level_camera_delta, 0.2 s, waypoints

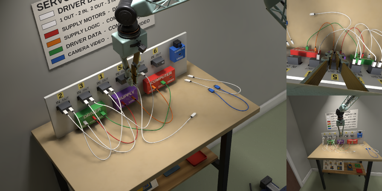R -124 1017 1347, -4 100 6, -81 0 -59, 12. Base. Camera 1198, -5 64 77, 100 8 0

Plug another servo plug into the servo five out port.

R494501506500500500488 B500500500
